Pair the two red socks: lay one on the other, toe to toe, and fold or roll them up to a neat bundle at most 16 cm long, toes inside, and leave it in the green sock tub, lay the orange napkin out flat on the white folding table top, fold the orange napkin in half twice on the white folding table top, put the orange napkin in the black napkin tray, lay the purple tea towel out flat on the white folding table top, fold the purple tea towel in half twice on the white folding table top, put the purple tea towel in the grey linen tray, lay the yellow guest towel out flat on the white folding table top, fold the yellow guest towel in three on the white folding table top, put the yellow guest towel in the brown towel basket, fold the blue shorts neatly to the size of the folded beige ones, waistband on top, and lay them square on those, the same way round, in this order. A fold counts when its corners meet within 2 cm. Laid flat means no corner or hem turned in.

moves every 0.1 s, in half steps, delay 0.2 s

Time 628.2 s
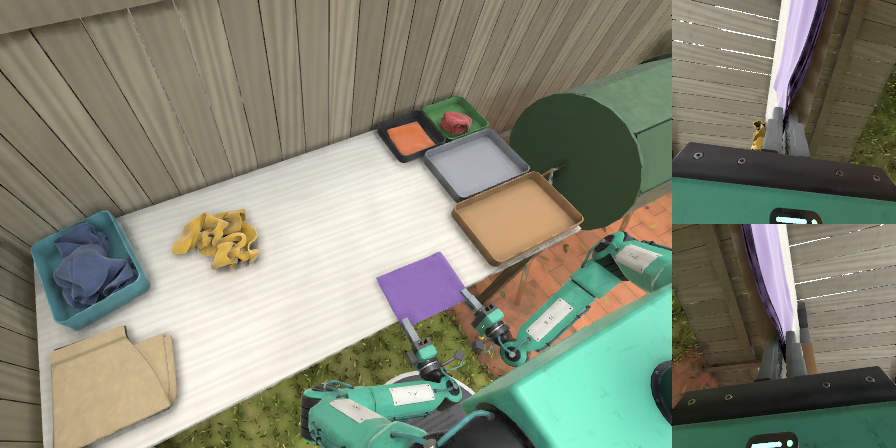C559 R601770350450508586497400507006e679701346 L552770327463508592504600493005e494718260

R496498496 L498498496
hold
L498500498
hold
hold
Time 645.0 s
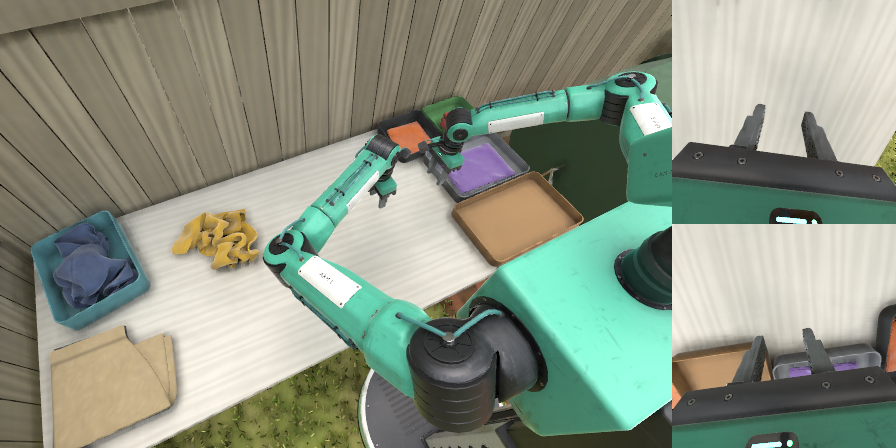C559 R577730430494600497456500590044e669640417 L529729406506600503544500410044e476676330

B499574500
B498571500
B498571500
B499569500
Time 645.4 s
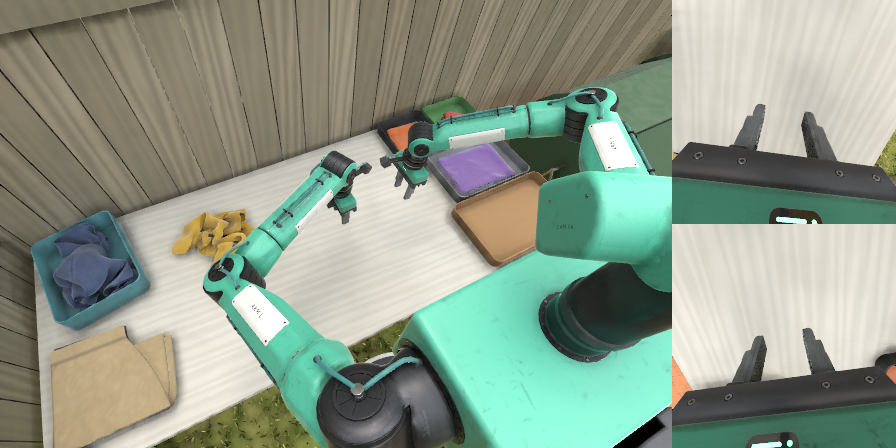C559 R549730415493600497456500590044e641640403 L501729392506600503544500410044e448676315

B499566500
B499562500
B499559500
B499554500
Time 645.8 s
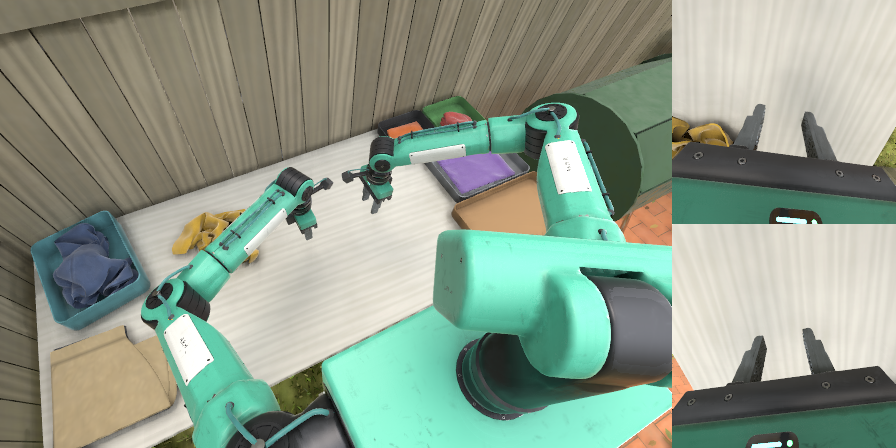C559 R523730402494600497456500590044e615640389 L475729378506600503544500410044e422676301

B499550500
B499545500
B499541500
B499536500
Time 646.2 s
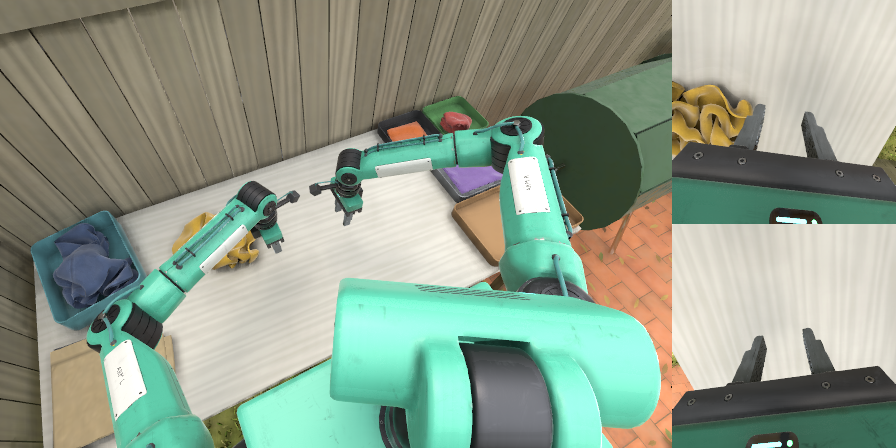C559 R503730391494600497456500590044e594640378 L455729368506600503544500410044e401676290

B499531500
B499525500
B500519500
B500513500
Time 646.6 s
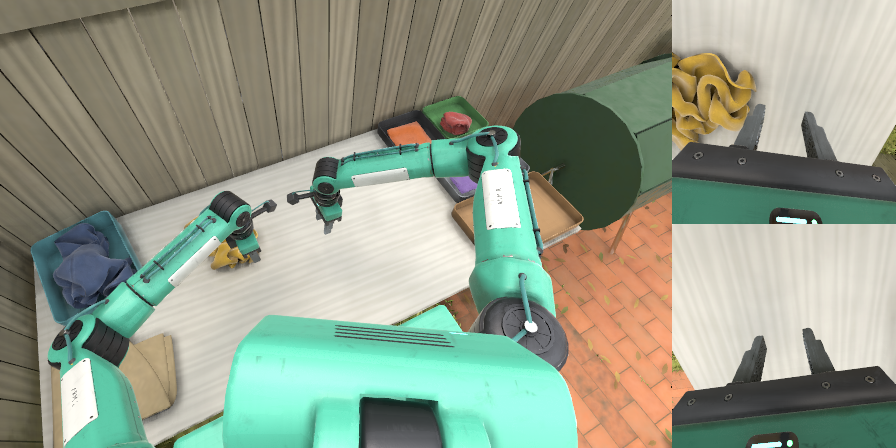C559 R490730384494600497456500590044e580640371 L441729361506600503544500410044e387676283

B500507500
hold
hold
hold
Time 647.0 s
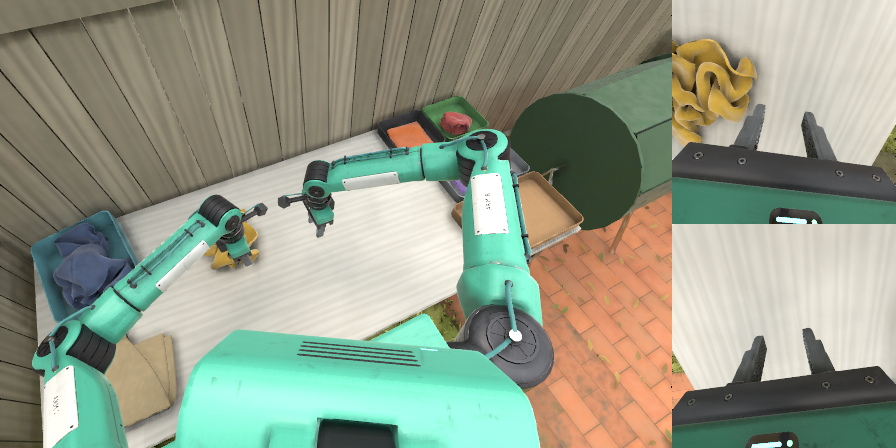C559 R485730382494600497456500590044e574640368 L437729359506600503544500410044e382676280

hold
hold
R488500490502512504500 L490502492506486498500
R476504481502524510503 L482504486510474496503
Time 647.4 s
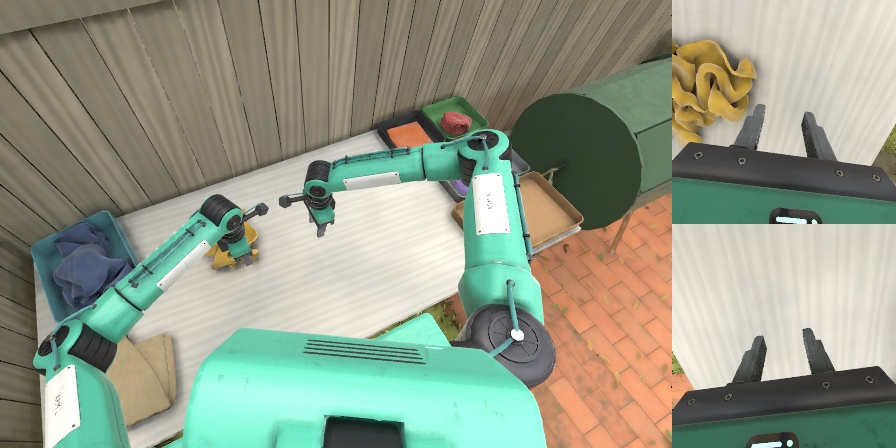C559 R486730383493600497456500590044e574640368 L438729359506600503544500410044e381676280

R471506475502530512500 L476506479512468494500
R472504477502530512497 L478504480512468494500
R472504477502530514500 L478504482512468494496
R474504479504530514500 L476504481512468494495
